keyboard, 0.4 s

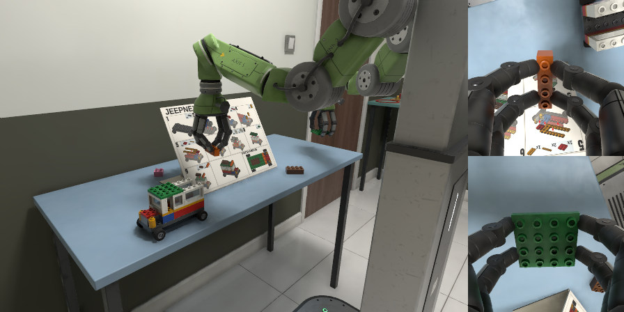R 371 291 1233, 1 100 0, 26 0 -97, 58, tips 18 -37 146, 18 37 146, -18 37 146, -18 -37 146. L -63 237 821, -1 100 0, -87 0 -49, 9, tips 18 11 146, 18 -14 146, -18 -13 146, -18 12 146. Base. Camera 413, 0 31 95, 100 0 0

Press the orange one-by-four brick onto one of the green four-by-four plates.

R> r36 x15 index -1 0 0 middle -1 0 0 ring -1 0 0 L> a1 r36 x9
